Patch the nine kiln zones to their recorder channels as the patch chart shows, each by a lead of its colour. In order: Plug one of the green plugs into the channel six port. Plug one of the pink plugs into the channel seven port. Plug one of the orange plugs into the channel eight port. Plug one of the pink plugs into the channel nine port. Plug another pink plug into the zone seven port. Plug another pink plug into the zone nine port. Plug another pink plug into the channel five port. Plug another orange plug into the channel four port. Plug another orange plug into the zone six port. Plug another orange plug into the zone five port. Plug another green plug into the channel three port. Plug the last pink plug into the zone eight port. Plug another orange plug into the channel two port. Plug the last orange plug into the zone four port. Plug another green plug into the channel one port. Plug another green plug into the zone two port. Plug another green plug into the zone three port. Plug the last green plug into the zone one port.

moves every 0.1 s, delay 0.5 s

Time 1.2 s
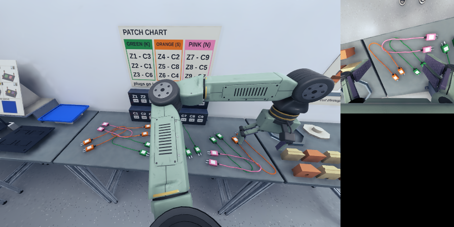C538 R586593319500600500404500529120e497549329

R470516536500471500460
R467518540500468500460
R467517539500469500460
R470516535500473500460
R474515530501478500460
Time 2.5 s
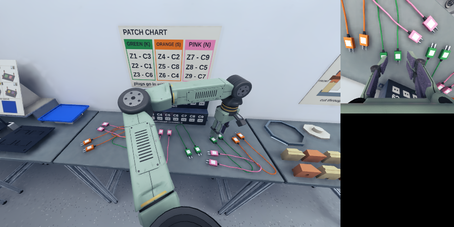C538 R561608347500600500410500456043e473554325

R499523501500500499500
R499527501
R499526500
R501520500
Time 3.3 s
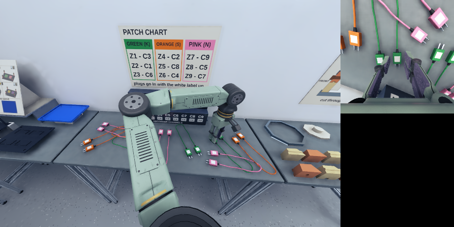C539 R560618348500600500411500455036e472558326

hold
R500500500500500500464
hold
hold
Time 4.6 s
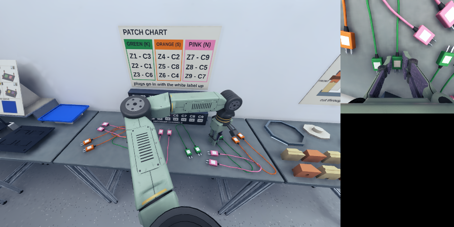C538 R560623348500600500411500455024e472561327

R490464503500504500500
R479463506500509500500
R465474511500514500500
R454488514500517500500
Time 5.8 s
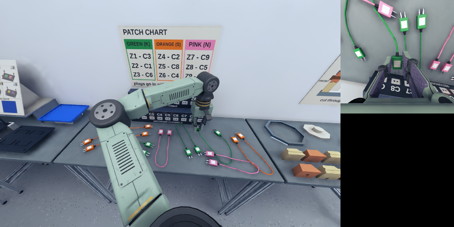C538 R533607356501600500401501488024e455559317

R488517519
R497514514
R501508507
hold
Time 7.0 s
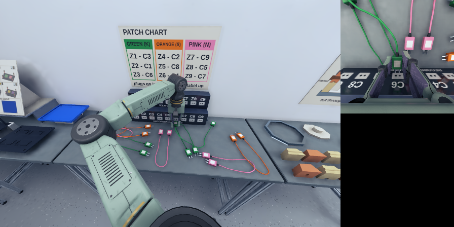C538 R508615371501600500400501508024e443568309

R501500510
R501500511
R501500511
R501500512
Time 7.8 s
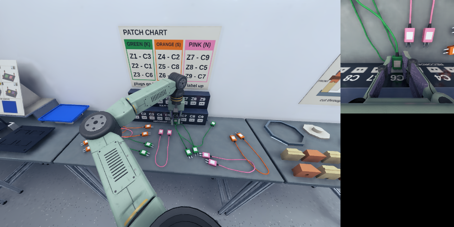C538 R508615377500600499400500508024e447568313

R500500499
R500500498
hold
hold
R500499500500500500512
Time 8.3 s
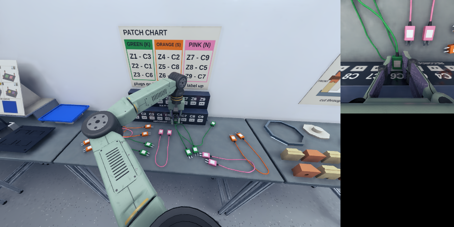C538 R508615378500600498400500508024e448568313

R500499501
hold
hold
hold
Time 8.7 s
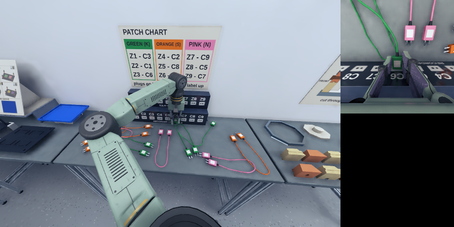C539 R508615377500600500400500508024e447568312

hold
hold
R498488494
R494476485
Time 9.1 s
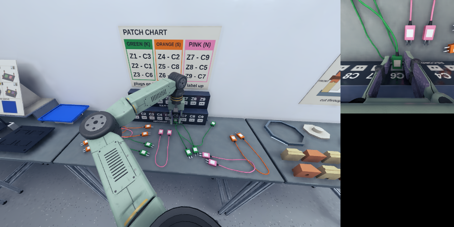C538 R508615377500600500400500508036e447568312

R485477473e482479477
R479488464e475478467
R480498467e476487469
R486502476e483496478
R493502488
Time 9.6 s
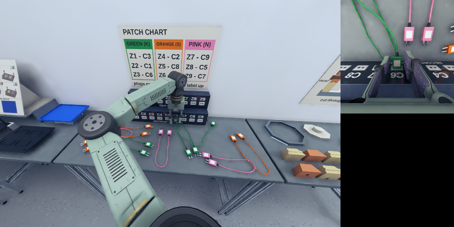C539 R508612376500600500400500508036e447567312

R497501495
hold
hold
R500510500499500500500
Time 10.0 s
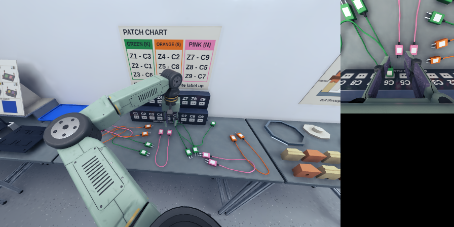C538 R500607362500600501400500508036e437560299

R500519500
R500524500
R500523500
R500522499
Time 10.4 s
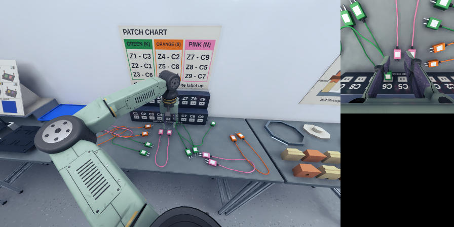C538 R499607361500600500400500508036e436559297

R500520500
R500515500500500499500
R500510500
R500505500
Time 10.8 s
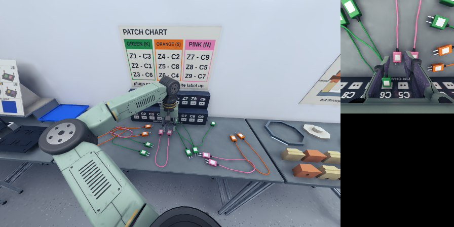C538 R499616361500600500400500508036e435564298

R500502500
hold
R500500500500500500464
hold
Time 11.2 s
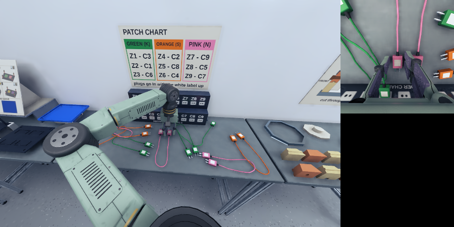C538 R499622361500600499400501508036e434567298

hold
hold
hold
hold
hold
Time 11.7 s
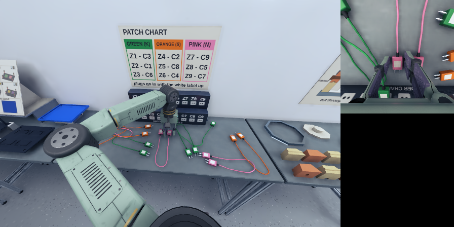C538 R499623361501600499400501508035e434568298

hold
hold
hold
R500489500
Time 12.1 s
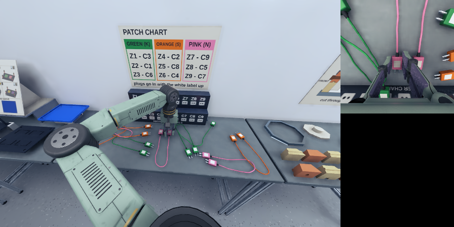C538 R499623361501600499400501508024e434568298

R501476500
R509465501
R520463502
R535474504
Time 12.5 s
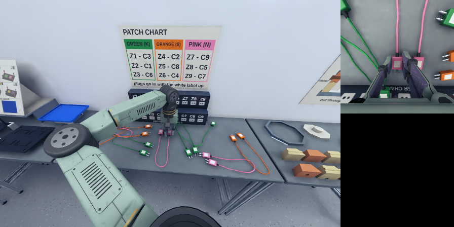C538 R499623361501600499400501508024e434568298

R544490507
R541506512
R530515516
R516517516
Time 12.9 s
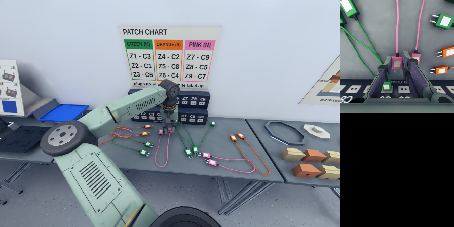C538 R500615361501600500400501508024e435563298

R507515514
R501509508
hold
hold
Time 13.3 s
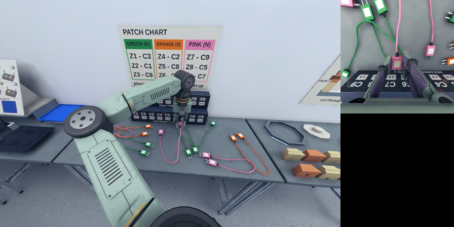C538 R517610365500600499400500508024e448560311

hold
R499500502
R499499504500499501500
R500499506
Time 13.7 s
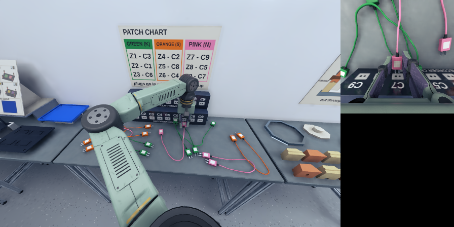C539 R520615370501600499400501508024e450562313

R501500508
R501500509
R500500509
R500500509501500500500
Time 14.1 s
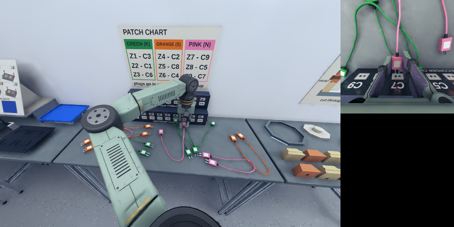C538 R520615370500600499400500508024e450562314

R501499511
R501499511
R501499511
hold
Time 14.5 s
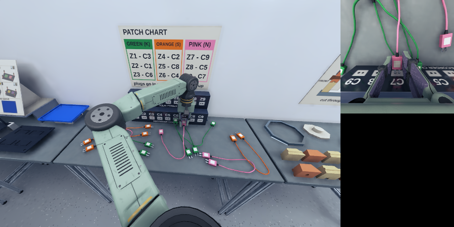C538 R520615373500600499400500507024e452562315

hold
hold
R500499502
R499499499
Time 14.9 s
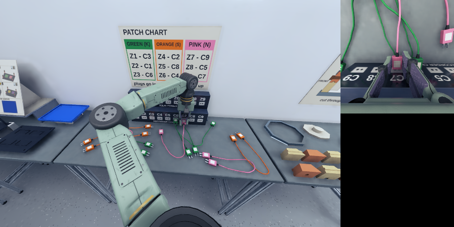C538 R521615376500600498400500507024e454562317

R499499498
hold
hold
R500499500500500500512
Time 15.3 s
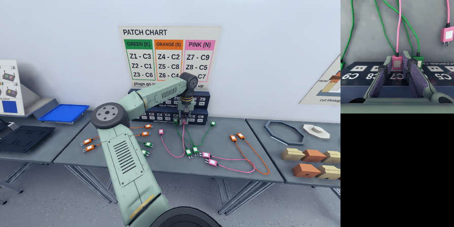C538 R521615377500600498400500507024e454562317

hold
R500499501
hold
hold
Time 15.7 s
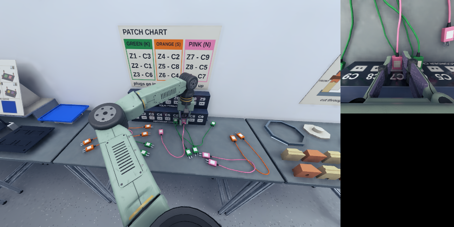C539 R520615376500600500400500507024e453562316

hold
hold
hold
R503488495
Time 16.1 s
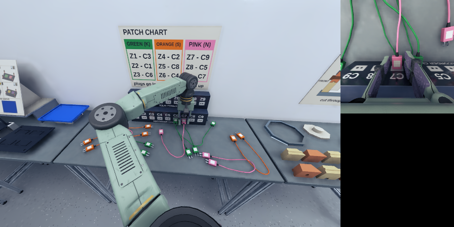C538 R520615376500600500400500507036e454562316

R508478490
R524479485
R541489482499499500500
R553496481500498500500
R554500480500498500500
R554501480500498500500
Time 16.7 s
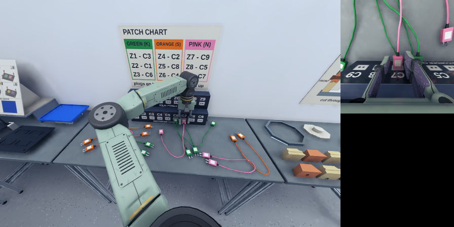C539 R522610375500600500400500507036e454560316

R552501481
R553501481500498500500
R553502481
R552503481500498499500
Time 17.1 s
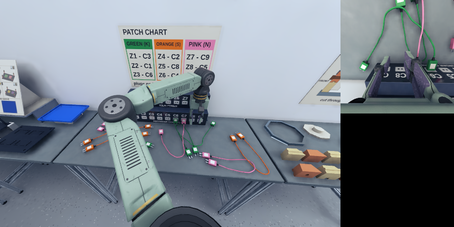C539 R538607368500600500400500505036e461557320

R552504481
R547504483500499499500
R540505485500499500500
R529505489
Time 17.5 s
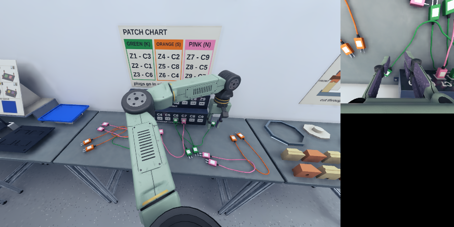C538 R563608359499600500400499502036e479555328

R520503493
R510502497
hold
R500500500
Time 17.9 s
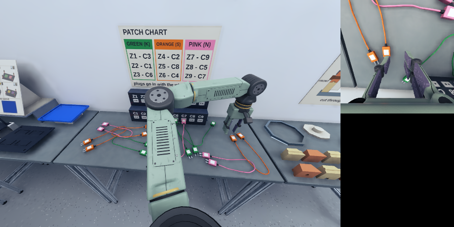C538 R583610352499600500400499500036e495555331

hold
hold
hold
R499510501
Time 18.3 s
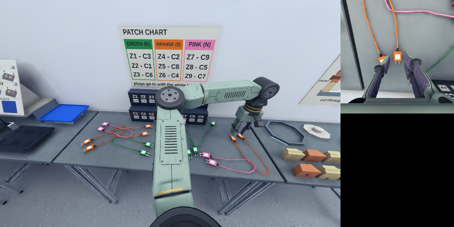C538 R588611350499600500400499500036e500556332

R499521502500499499500
R499526502
R499523501
R500518500
R500513500
R500506500
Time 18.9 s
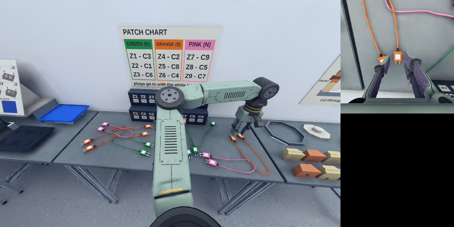C538 R588612351500600500400500500036e500556332

R500503500
hold
hold
R500500500500500500464
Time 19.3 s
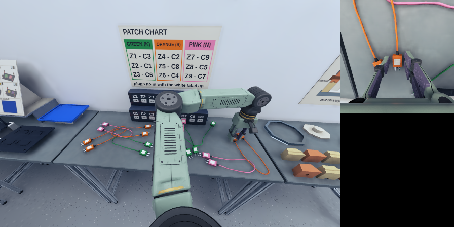C538 R588621351500600500400500499036e499561333

hold
hold
hold
hold
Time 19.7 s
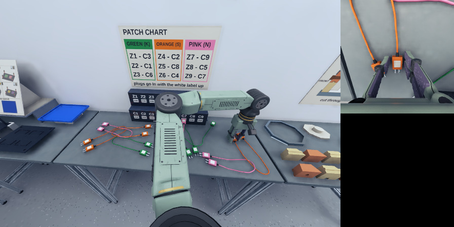C538 R588623351500600500400500499036e499562333

hold
hold
hold
hold
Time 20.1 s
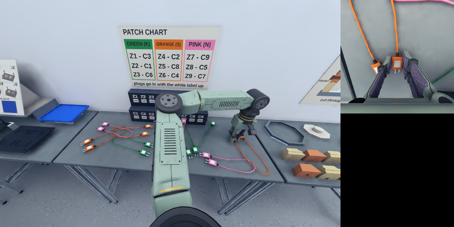C538 R588623351500600500400500499025e499562333

hold
R500488500
R498475500
R487466503500501500500
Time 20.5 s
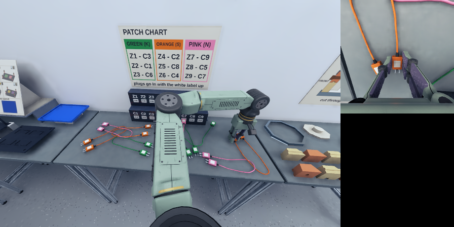C538 R588623351500600500400500499024e499562333

R473467506
R459476509499502500500
R451487510499503500500e458491489
R447495511500503501500e454496487
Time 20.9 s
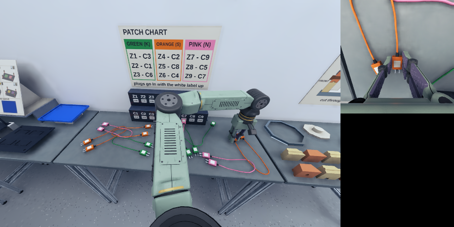C539 R588622351500600500400500499024e499561333

R447497512500503501500
R447499512
R446500512499502501500
R448501512500503500500
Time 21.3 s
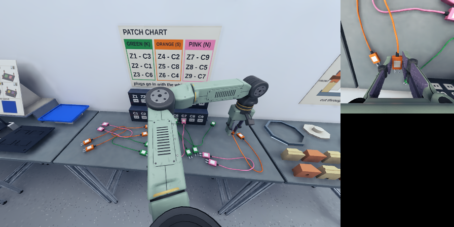C538 R578609353501600500400501501024e490555331

R450503514
R460509517
R473515520
R488517517
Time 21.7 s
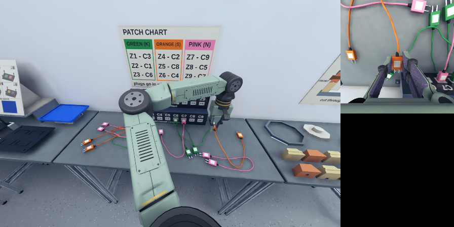C538 R556608358501600500400501505024e471555325

R497514513500500501500
R501508507
hold
R500500500
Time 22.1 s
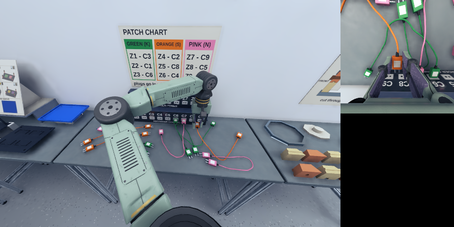C538 R534610364501600500400501507024e457560318

hold
hold
R500499502
R500499504
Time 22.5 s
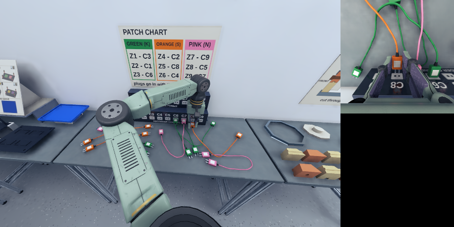C538 R532615369500600499400500508024e458561319

R501499506
R501500507
R501500508
R501500509
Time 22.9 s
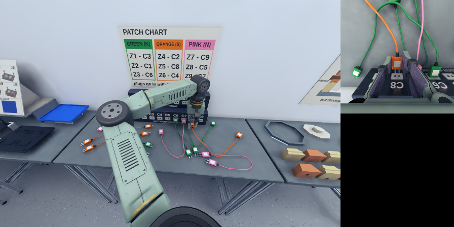C538 R532615369500600500400500508024e457561319

R501500510
R501499511501500500500
R501499511
R501499511
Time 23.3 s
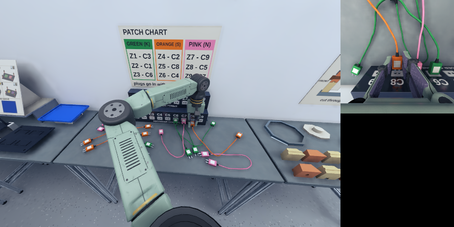C538 R533615372500600500400500508024e459562320

R501499510
hold
hold
R500499502
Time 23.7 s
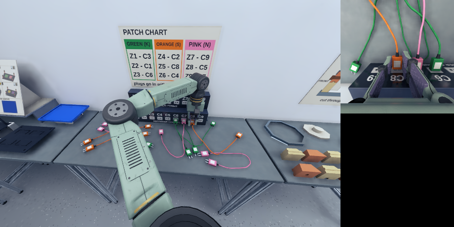C538 R533615375500600498400500508024e461562321

R500499499
R500499498
hold
hold
R500499500500500500512
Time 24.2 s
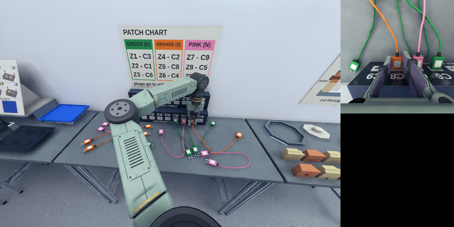C538 R533615376500600498400500508024e462562322

R500499501
hold
hold
hold
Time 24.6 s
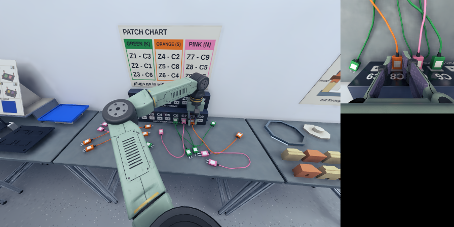C539 R533615375500600500400500508024e461562321

hold
hold
hold
R500488494500498500500
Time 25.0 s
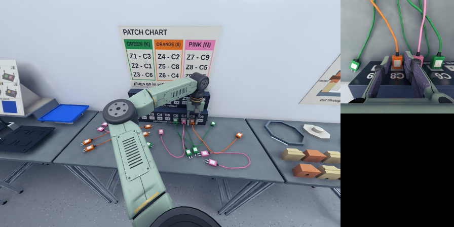C538 R533615376500600500400500508036e461562321

R502478486500494500500
R507479470500483500500
R512489455500472500500
R515497447500464500500
R516500445499461500500e495478488
R517502445499460500500e496484491
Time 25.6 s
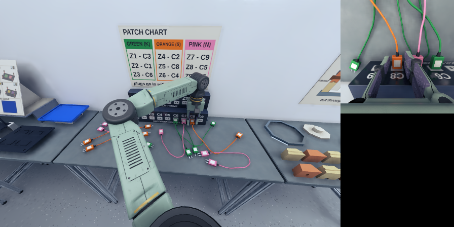C539 R533612374500600500400500506036e460559320

R517503444499460500500e498494496
R516504446499461499500e499504501
R516504447499462499500e503502503
R515503452499470500500e507502506
